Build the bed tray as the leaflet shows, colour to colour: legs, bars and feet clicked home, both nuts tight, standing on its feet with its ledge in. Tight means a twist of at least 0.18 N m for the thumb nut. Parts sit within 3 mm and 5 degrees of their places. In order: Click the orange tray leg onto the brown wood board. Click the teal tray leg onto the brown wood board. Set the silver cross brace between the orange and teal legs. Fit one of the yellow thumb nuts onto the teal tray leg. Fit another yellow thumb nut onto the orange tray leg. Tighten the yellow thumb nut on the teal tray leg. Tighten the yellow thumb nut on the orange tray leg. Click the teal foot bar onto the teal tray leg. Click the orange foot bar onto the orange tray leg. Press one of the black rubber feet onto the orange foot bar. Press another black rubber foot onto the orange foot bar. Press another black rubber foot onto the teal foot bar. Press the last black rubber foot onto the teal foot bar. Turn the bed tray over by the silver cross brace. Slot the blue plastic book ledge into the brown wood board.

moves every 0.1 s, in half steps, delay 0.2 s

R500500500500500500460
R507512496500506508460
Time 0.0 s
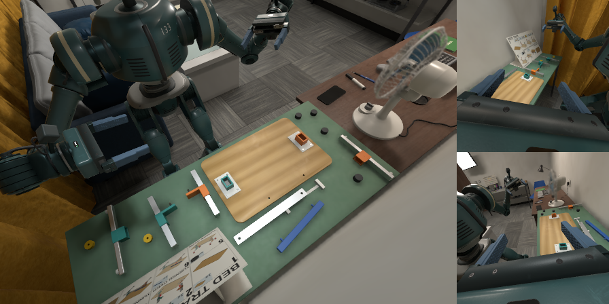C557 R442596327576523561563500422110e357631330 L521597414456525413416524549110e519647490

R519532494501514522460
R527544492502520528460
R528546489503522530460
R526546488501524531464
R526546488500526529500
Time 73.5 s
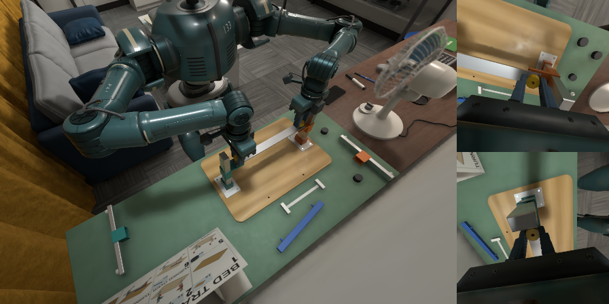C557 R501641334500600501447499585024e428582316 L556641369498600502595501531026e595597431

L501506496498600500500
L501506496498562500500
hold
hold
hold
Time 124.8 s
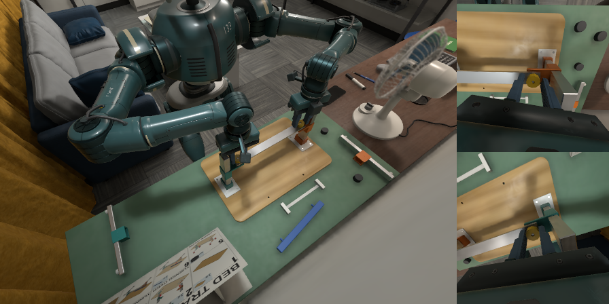C557 R501642335500600502409501458026e428586315 L556641369498600501585501552034e595597431

L500500500500396500500
L500500500500396500500
L500500500502396500500
L500500500502396502500
L500500500500398500500e500492500
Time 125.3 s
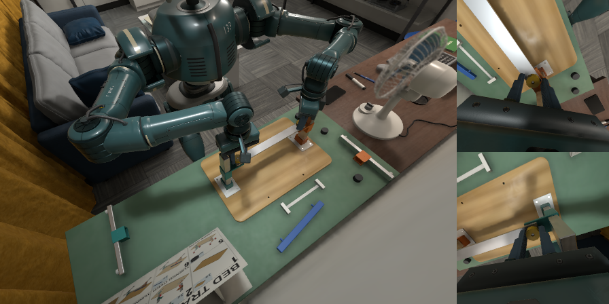C557 R501642335500600502409501458025e428586315 L556641369499600501504499600034e595597431

L500500500500396500500
L500500500500396500500
L500500500502396500500
L500500500502420500500
L500500500500462500500
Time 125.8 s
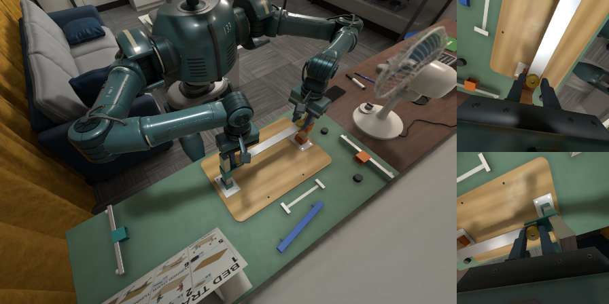C557 R501642335500600502409501458025e428586315 L556641369498600501419498558034e595596432

hold
hold
L500500500500500500466
hold
hold
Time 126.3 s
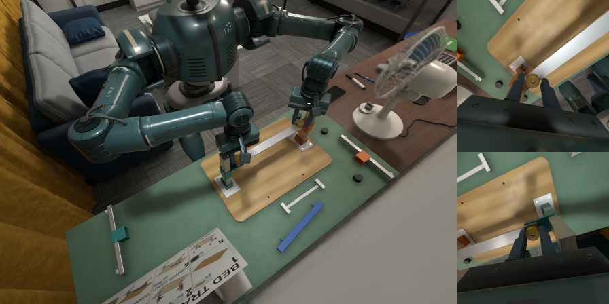C557 R501642335500600502409501458025e428586315 L556641369498600501406498535033e595596432

hold
L500500500500524500500
L500500500500566500500
L500500500498594500500
L500500500498602500500
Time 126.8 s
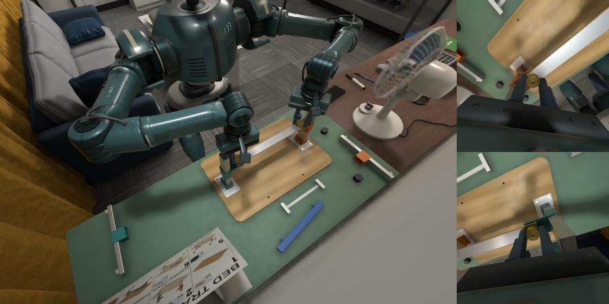C557 R501642335500600502409501458025e428586315 L556641369498600501412498547025e595596432

L500500500500582500500
L498500500500542500500
hold
hold
L500500500500542500500e500496500
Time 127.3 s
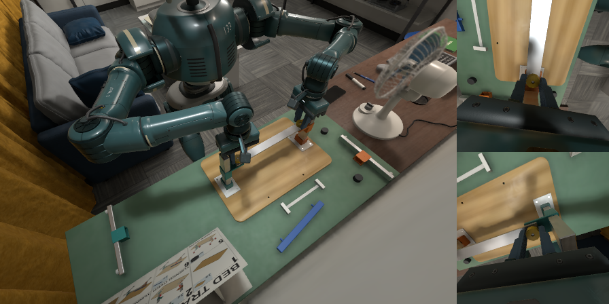C557 R501642335500600502409501458025e428586315 L556641369499600501458499591026e595597432

L500500500500582500500
L500500500500596500500
L500500500500590500500
L500500500500560500500
L500500500500524500500
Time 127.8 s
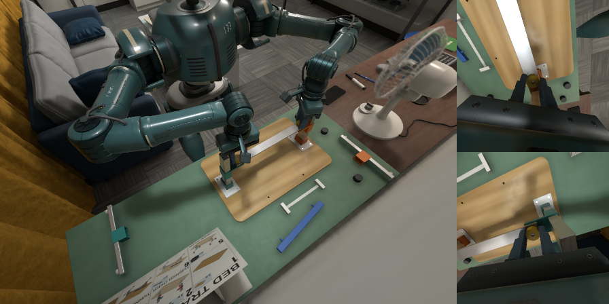C557 R501642335500600502409501458025e428586315 L556641369498600501512499599026e595597432

hold
hold
R500500500500500500514 L500500500500500500514
R500500500500500500509 L500500500500500500508
hold
